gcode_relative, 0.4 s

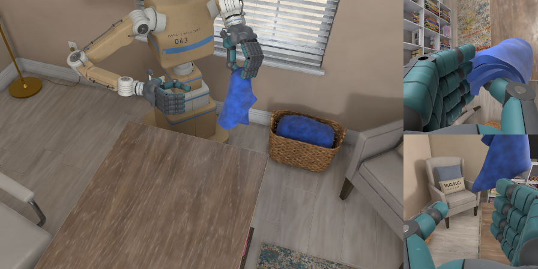R 529 -236 998, 62 78 -2, 78 -62 2, 77, tips 0 -53 180, 43 50 184, 14 50 184, -14 50 184, -43 50 184. L 774 -72 1242, 70 -6 -71, -60 -59 -54, 0, tips 0 19 180, 43 -4 183, 14 -4 183, -14 -4 183, -43 -3 183. Camera 1728 -751 2145, -61 31 -73, 45 89 0

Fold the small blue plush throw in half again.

T1 G91 G1 X0.0 Y0.0 Z0.0 A0.0 B0.0 C0.0 S77.0
